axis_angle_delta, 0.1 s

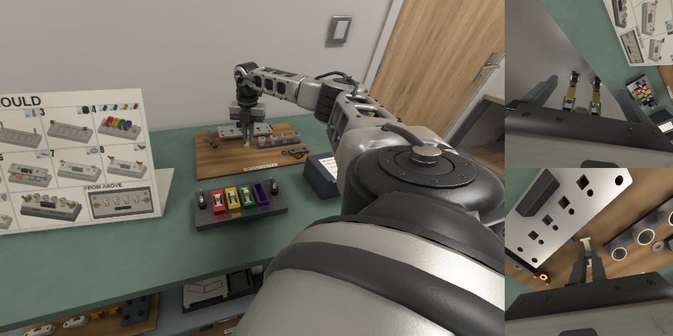R 465 -547 43, 0 0 -100, -91 -42 0, 11. L 434 41 305, 0 0 -100, 0 -100 0, 110. Base. Head -53 40. Camera 91 -68 403, 46 -62 -64, -80 -60 0

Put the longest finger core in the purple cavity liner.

right position: 0.0 0.0 0.7; rotation: -0.09 -0.99 -0.09 0.1; gripper: 0.0
base: 0.0 0.0 0.0
